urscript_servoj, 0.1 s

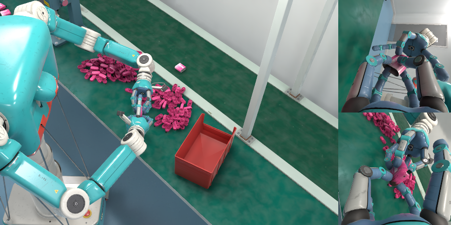R joints 43 24 -52 87 93 -41 37, 442 68 124, 3 91 -40, 100 -3 0, 13, tips 0 -14 111, 86 0 116, 0 12 111, -84 0 118. L joints 27 34 -30 86 -66 65 -34, 442 96 126, -5 -96 -26, 71 -22 67, 21, tips 0 16 121, 17 0 122, 0 -18 122, -18 0 122. Torso joints 449. Camera 539 -938 1376, 1 64 -77, 100 2 3
servoj([0.7451, 0.4123, -0.9034, 1.5226, 1.6284, -0.7196, 0.6541]) # right
rq_move(229) # right
set_thumb([0.000, -0.014, 0.111]) # right
set_index([0.086, 0.000, 0.116]) # right
set_middle([0.000, 0.012, 0.111]) # right
set_ring([-0.084, 0.000, 0.118]) # right
servoj([0.4788, 0.5873, -0.5239, 1.4964, -1.1554, 1.1284, -0.5940]) # left
rq_move(213) # left
set_thumb([0.000, 0.016, 0.121]) # left
set_index([0.017, 0.000, 0.122]) # left
set_middle([0.000, -0.018, 0.122]) # left
set_ring([-0.018, 0.000, 0.122]) # left
set_torso([0.449])

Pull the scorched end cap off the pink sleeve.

servoj([0.7449, 0.4121, -0.9039, 1.5229, 1.6279, -0.7188, 0.6550]) # right
rq_move(255) # right
set_thumb([0.000, 0.002, 0.096]) # right
set_index([0.080, 0.000, 0.119]) # right
set_middle([0.000, -0.014, 0.087]) # right
set_ring([-0.080, 0.000, 0.120]) # right
servoj([0.4786, 0.5871, -0.5241, 1.4973, -1.1560, 1.1271, -0.5935]) # left
rq_move(243) # left
set_thumb([0.000, -0.010, 0.103]) # left
set_index([-0.018, -0.001, 0.093]) # left
set_middle([0.000, 0.019, 0.092]) # left
set_ring([0.019, -0.001, 0.092]) # left
